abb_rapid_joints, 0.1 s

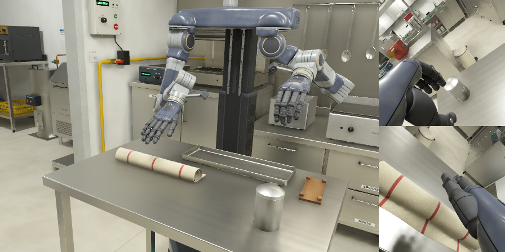R joints 4 21 -50 103 -12 -87 43, 459 -3 84, 6 0 -100, 100 3 6, 30, tips 55 104 74, 27 143 97, 4 155 100, -18 145 98, -40 122 86. L joints 106 60 -83 121 58 -54 10, 439 379 225, 34 0 -94, -94 0 -34, 49, tips 15 -14 124, 21 -79 125, 4 -79 126, -12 -80 122, -28 -81 109. Torso joints 650. Base. Camera 1314 612 448, -82 -51 -28, -53 85 3
T_ROB_R: MoveAbsJ [4.0,20.9,-49.7,103.2,-12.4,-87.3,43.3], vmax, fine, tool0;
T_ROB_R: g_MoveTo 30.5;
T_ROB_R: Set_thumb [55.3,103.8,74.3];
T_ROB_R: Set_index [26.5,143.1,96.5];
T_ROB_R: Set_middle [4.4,155.4,100.0];
T_ROB_R: Set_ring [-17.8,144.6,97.6];
T_ROB_R: Set_little [-39.9,122.3,85.5];
T_ROB_L: MoveAbsJ [106.4,60.1,-82.5,121.2,58.3,-54.5,9.7], vmax, fine, tool0;
T_ROB_L: g_MoveTo 49.3;
T_ROB_L: Set_thumb [15.0,-14.5,124.1];
T_ROB_L: Set_index [20.7,-78.6,125.5];
T_ROB_L: Set_middle [4.2,-78.8,125.5];
T_ROB_L: Set_ring [-12.3,-79.5,121.9];
T_ROB_L: Set_little [-27.5,-81.5,109.5];
Set_torso [649.8];
Set_base [0.0,0.0,0.0];

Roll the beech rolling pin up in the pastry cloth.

T_ROB_R: MoveAbsJ [2.5,25.8,-47.2,100.8,-6.7,-90.9,42.6], vmax, fine, tool0;
T_ROB_R: Set_thumb [55.9,103.6,74.8];
T_ROB_R: Set_index [26.9,142.7,96.9];
T_ROB_R: Set_middle [4.5,155.5,100.2];
T_ROB_R: Set_ring [-17.7,144.7,97.5];
T_ROB_R: Set_little [-39.4,122.5,85.5];
T_ROB_L: MoveAbsJ [106.5,60.1,-82.5,121.3,58.4,-54.5,9.7], vmax, fine, tool0;
T_ROB_L: g_MoveTo 49.2;
T_ROB_L: Set_thumb [15.2,-14.3,124.0];
T_ROB_L: Set_index [20.6,-79.4,125.4];
T_ROB_L: Set_middle [3.9,-79.5,125.7];
T_ROB_L: Set_ring [-13.1,-79.8,121.5];
T_ROB_L: Set_little [-27.4,-81.4,109.5];
Set_base [-0.2,0.0,0.0];
